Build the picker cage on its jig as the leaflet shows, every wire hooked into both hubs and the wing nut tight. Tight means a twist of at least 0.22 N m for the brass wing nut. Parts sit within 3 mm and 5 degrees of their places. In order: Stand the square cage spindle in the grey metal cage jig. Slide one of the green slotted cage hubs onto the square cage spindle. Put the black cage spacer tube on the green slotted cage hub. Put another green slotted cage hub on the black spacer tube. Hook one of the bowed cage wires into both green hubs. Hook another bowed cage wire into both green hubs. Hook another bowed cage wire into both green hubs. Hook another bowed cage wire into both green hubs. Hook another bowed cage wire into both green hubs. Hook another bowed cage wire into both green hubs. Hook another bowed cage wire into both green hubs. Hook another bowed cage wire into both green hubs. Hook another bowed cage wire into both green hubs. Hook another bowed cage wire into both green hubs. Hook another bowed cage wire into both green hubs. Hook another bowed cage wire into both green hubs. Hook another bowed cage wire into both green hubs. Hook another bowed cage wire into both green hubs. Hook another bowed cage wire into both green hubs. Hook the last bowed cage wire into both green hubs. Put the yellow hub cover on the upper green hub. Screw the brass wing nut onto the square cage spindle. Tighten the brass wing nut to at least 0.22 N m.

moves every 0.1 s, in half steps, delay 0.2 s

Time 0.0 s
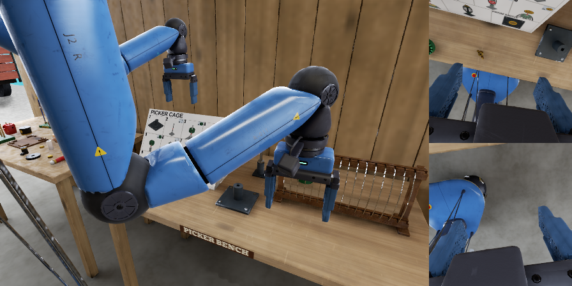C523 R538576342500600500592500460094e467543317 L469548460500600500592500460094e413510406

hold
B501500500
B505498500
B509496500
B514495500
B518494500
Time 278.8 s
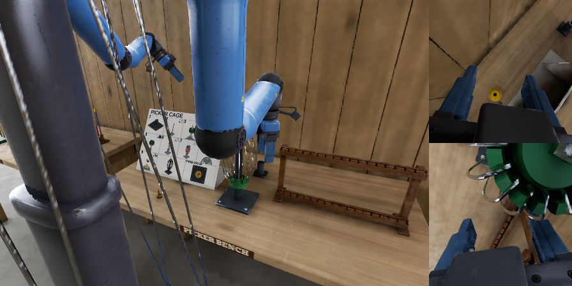C523 R540588426500600500485500599070e502540356 L458542552562578504507500400060e413509471

R503500525500466500500
R505500526502466501500
R505498526502470501500
R503498520500474500500
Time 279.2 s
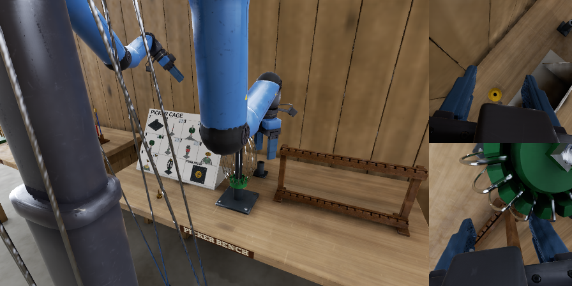C523 R541588431500600500462500592070e504540361 L458542552562578504508500400060e412509471

R499498513500480500500
R495500507500486500500
R492500499
R490498492
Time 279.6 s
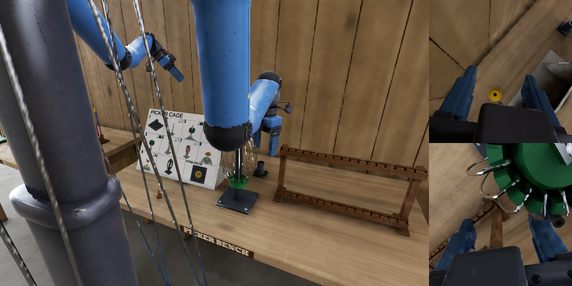C523 R541588435500600500445500584070e506540364 L458542552562578504508500400060e413509471

R492498493500502500500
R494500493500506500500
R497500492500508500500
R499500493500508500500
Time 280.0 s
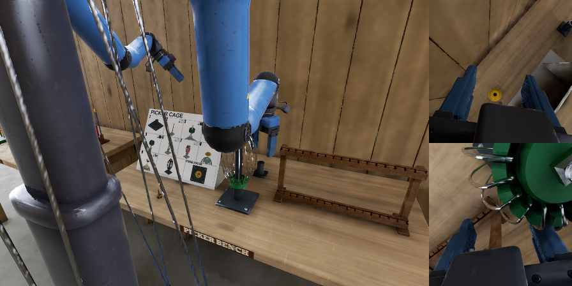C523 R539588434500600500445500583070e505540363 L458542552562578504507500400060e413509471

R500500494500510500500
R500500494500510500500
R500500494500510500500
R499500493500510500500
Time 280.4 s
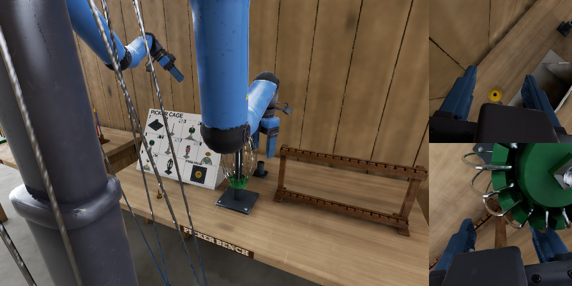C523 R539588433500600500451500587070e505540362 L458542552562578504507500400060e412509471

R500500494500508500500
R502500494500506500500
R506500500500502500500
R510500506500496500500
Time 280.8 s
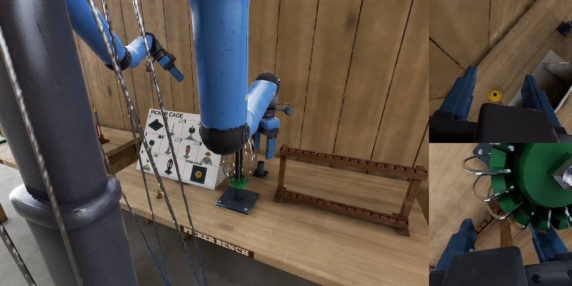C523 R539588432500600500457500590070e504540361 L458542552562578504507500400060e412509471

R511498511500492500500
R507498514500490500500
R502500516500484500500
R497500518500478500500
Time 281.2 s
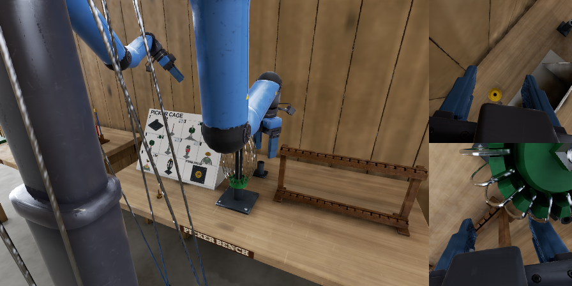C523 R541588433500600500454500589070e505540362 L458542552562578504508500400060e412509471

R496498522500472500500
R494498526500468500500
R492500525500466500500
R492500525502466501500
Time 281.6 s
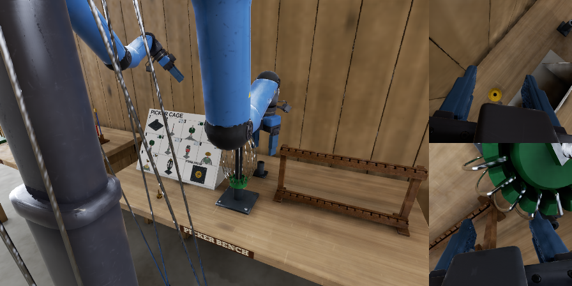C523 R541588438500600500438500579070e506540366 L458542552562578504508500400060e413509471

R494500521502470501500
R493500517500476500500
R494498509500484500500
R494498498500492500500
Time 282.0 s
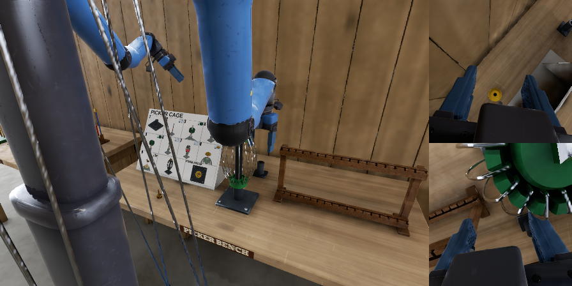C523 R539588443500600500421500561070e508540370 L458542552562578504508500400060e412509471

R491498490
R492498488
R497500490500504500500
R501500492500508500500
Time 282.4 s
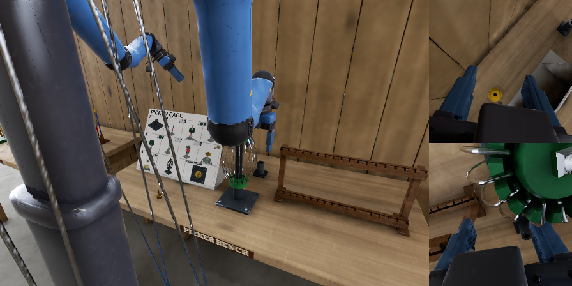C523 R537588442500600500418500557070e508540369 L458542552562578504507500400060e413509471

R503500493500510500500
R502500494500510500500
R501500496
hold
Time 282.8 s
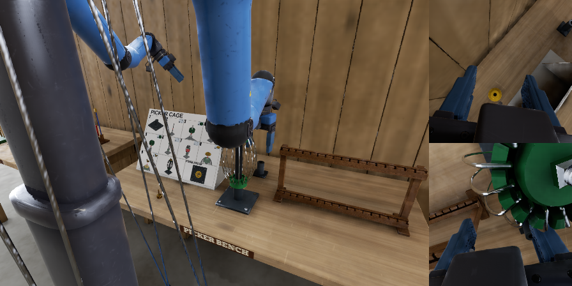C523 R537588441500600500421500561070e507540368 L458542552562578504507500400060e412509471

hold
R501498496500504500500
R502498494500510500500
R502498494500510500500
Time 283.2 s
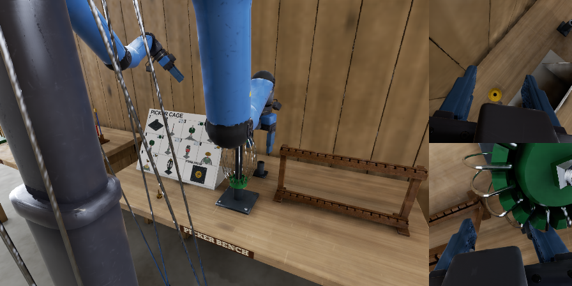C523 R538588440500600500422500563070e507540368 L458542552562578504507500400060e412509471

R502500494500506500500
R504500501
R506500511500496500500
R504500517500492500500
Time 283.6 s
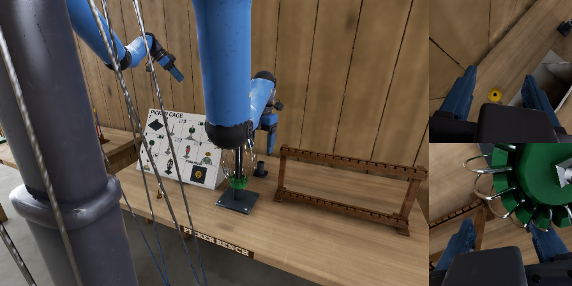C523 R538588439500600500426500567070e507540367 L458542552562578504507500400060e412509471

R500500517500490500500
R488500519500488500500
R477500519500484500500
R473500519500482500500
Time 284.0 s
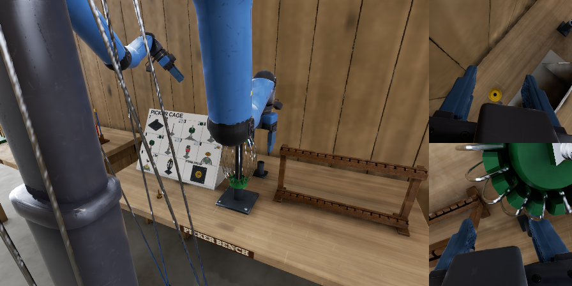C523 R539588443500600500422500563070e508540370 L458542552562578504508500400060e412509471

R474500516500484500500
R483500506500488500500
R491500494
R496498488
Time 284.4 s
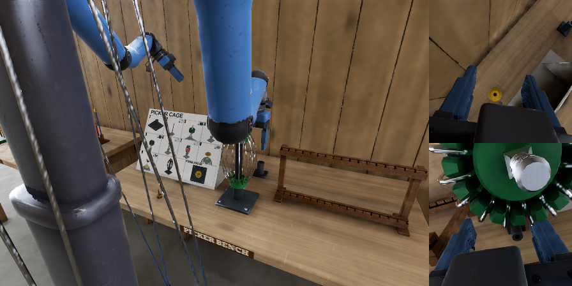C523 R533588447500600499415500553070e508539372 L458542552562578504508500400060e413509471

R499500487502500501500
R504500491
R506498496
R507498499
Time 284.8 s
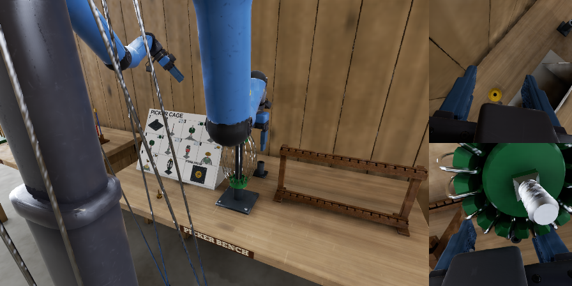C523 R532588444500600500414500551070e507540370 L458542552562578504507500400060e412509471

R506500500
R506500507
R504498512
R506492511500504500500
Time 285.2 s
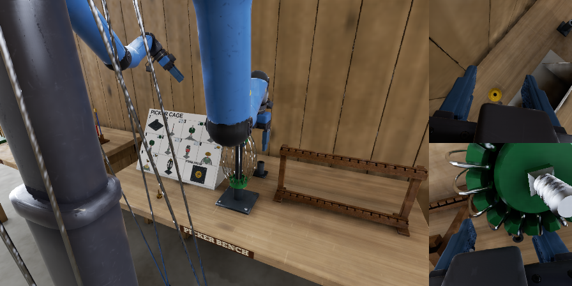C523 R534588444500600500414500551070e507540369 L458542552562578504508500400060e412509471

R509486506500508500500
R517478496500516500500
R523470486500524500500
R522472477500530500500
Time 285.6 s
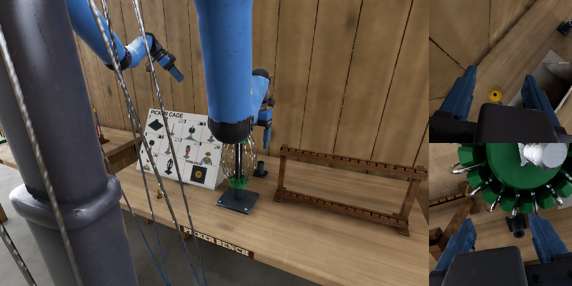C523 R536586446500600500417500555070e508539372 L458542552562578504508500400060e412509471

R517482473500534500500
R514490469498536499500
R512494466498536499500
R509494467500536500500
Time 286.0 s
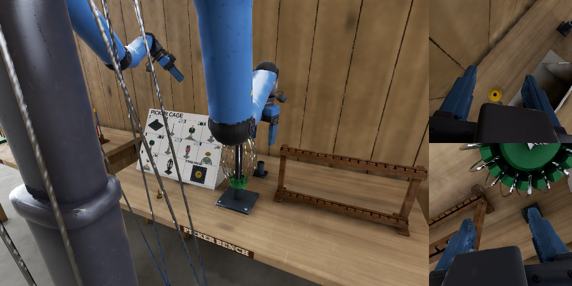C523 R540581441500600501432499574070e508539370 L458542552562578504507500400060e412509471

R506496468500536500500
R504498467500536500500
R499498470500536500500
R497500471498536499500
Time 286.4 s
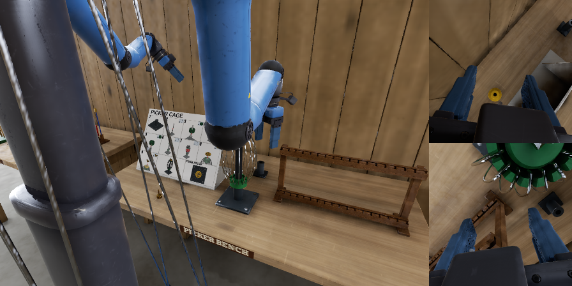C523 R542580434500600500456500590070e507540365 L458542552562578504507500400060e412509471

R495500470498536499500
R495500470500536500500
R494500472500536500500
R490502470500536500500
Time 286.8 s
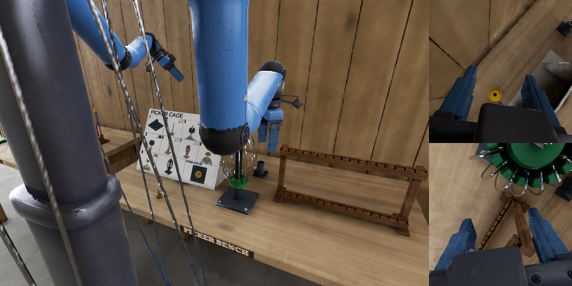C523 R541580427500600500483500598070e504540360 L458542552562578504507500400060e412509471

R486500471500536500500
R484500474500536500500
R482500475500534500500
R482500475500536500500
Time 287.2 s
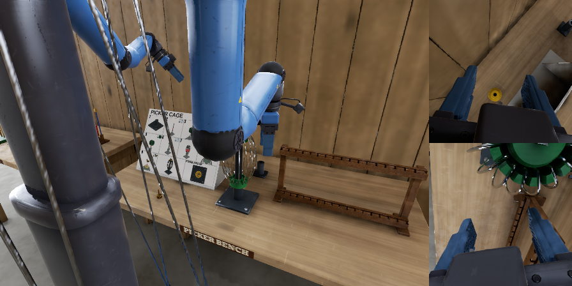C523 R539580421500600500511500599070e500540354 L458542552562578504507500400060e412509471

R483500478500536500500
R480500479500536500500
R477500482499536502500
R474500483499536502500
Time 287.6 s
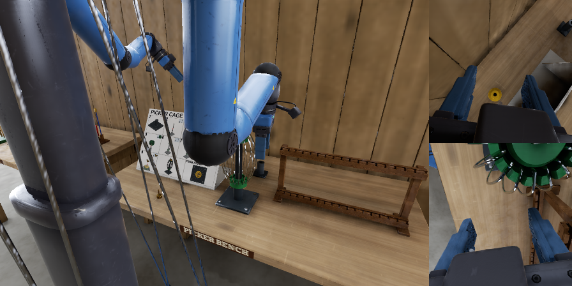C523 R535580416500600501538499592070e497539348 L458542552562578504507500400060e412509471

R472500484500536500500
R472500484500536500500
R474500485500536500500
R472502489500536500500
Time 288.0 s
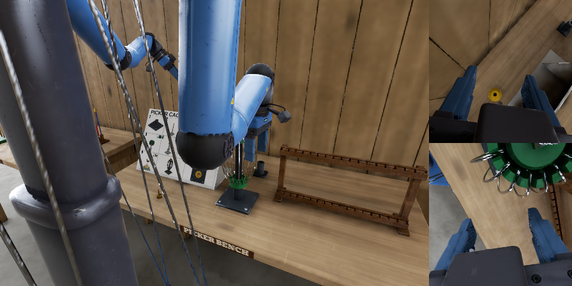C523 R529580412500600500563500578070e495538342 L458542552562578504507500400060e412509471

R473502491500536500500
R474502494499534502500
R474502496499532502500
R477502497500528500500
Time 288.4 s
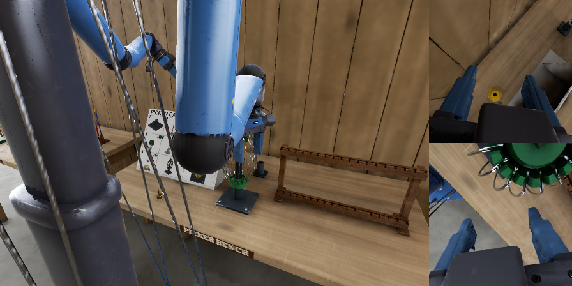C523 R523581410500600500582499557070e494537337 L458542552562578504507500400060e412509471

R482502497500522500500
R486502499500516500500
R492500499502510501500
R496500500
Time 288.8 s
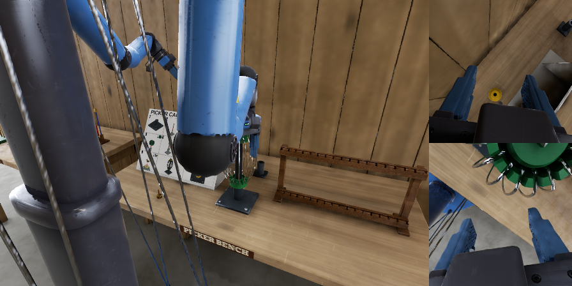C523 R518581409500600500592500540070e496536334 L458542552562578504507500400060e412509471

R498500499500502500500
R500500500
hold
hold
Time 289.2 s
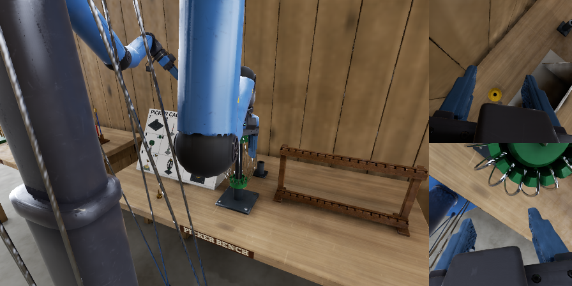C523 R518581409500600500593500537070e496536333 L458542552562578504507500400060e412509471

R498500499500504500500
R496500500500508500500
R493500501500514500500
R490500503500520500500
R488500504500524500500
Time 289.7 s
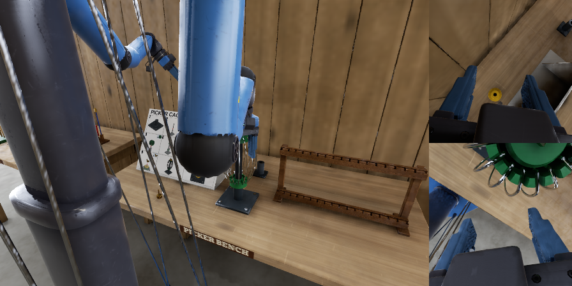C523 R517581409500600500594500534070e496536333 L458542552562578504507500400060e412509471

R487500506499530502500
R485500505499534502500
R483502506500534500500
R483502506500534500500
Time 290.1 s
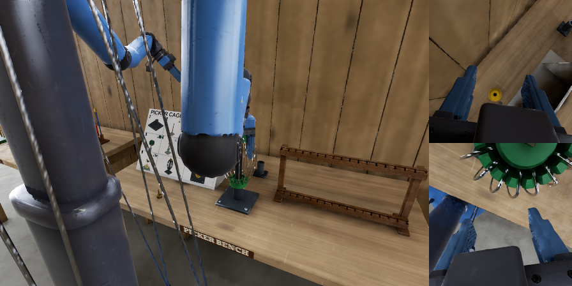C523 R515581410500600500599500515070e498536333 L458542552562578504507500400060e412509471

R483500506502536501500
R483500506502536501500
R484500507500534500500
R486502509500534500500
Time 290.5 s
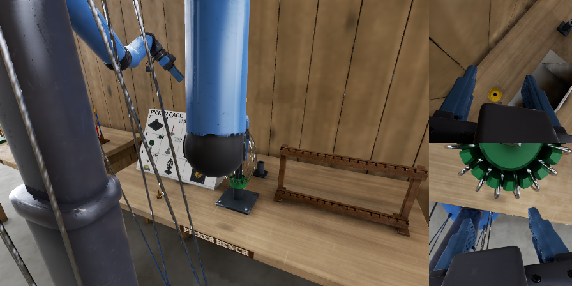C523 R511582412500600500599500488070e500536333 L458542552562578504508500400060e412509471

R487502510500534500500
R487502510500534500500
R486502509499536502500
R486502509499536502500
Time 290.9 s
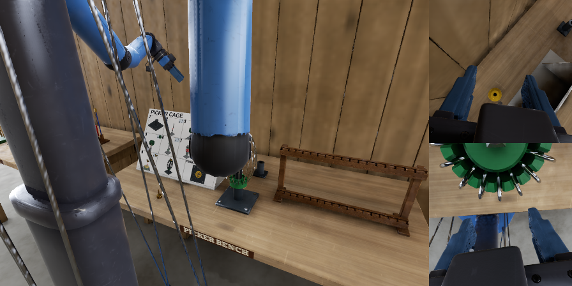C523 R508582413500600500592500462070e502537335 L458542552562578504508500400060e412509471

R486502509500534500500
R487504510500534500500
R489504511502534501500
R488502513502534501500
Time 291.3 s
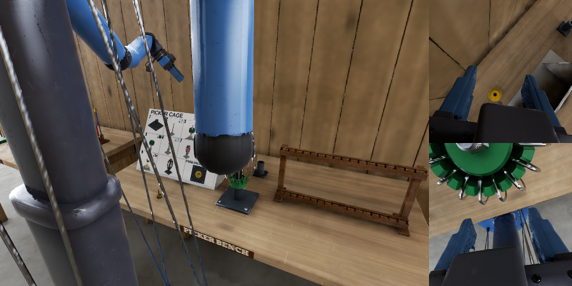C523 R504583416500600500579500438070e503537337 L458542552562578504508500400060e413509471

R489502511500536500500
R489504511500536500500
R488504513500534500500
R488504513500534500500
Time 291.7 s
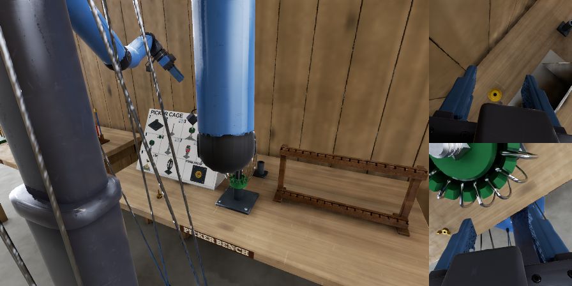C523 R502584418500600500559500419070e504538339 L458542552562578504508500400060e413509471

R490504513500534500500
R490504513500534500500
R492504514500536500500
R495504513500536500500
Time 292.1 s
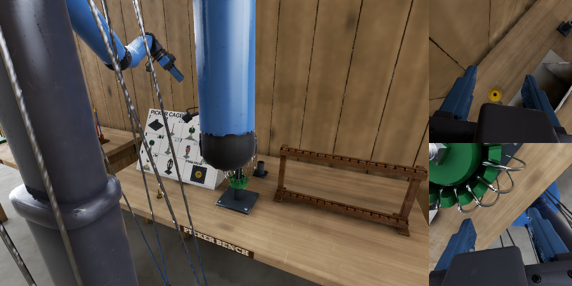C523 R499585421500600500535500406070e505539342 L458542552562578504508500400060e413509471

R494504515502534501500
R493506517502534501500
R494506515500534500500
R496504516500534500500
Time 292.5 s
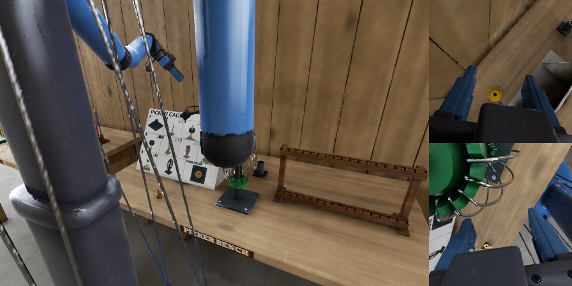C523 R498586425500600500508500400070e505539346 L458542552562578504508500400060e413509471

R496504516500532500500
R497504514500526500500
R496502509500520500500
R498500506502514501500
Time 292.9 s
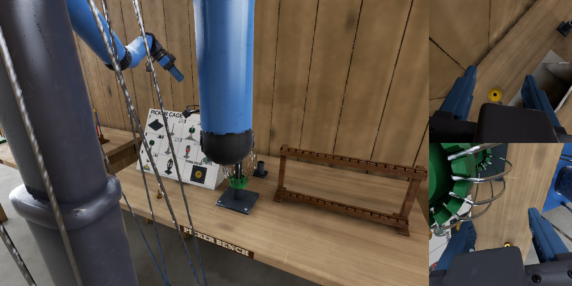C523 R497587428501600500482500402070e505540349 L458542552562578504508500400060e412509471

R499498504502510501500
hold
hold
hold
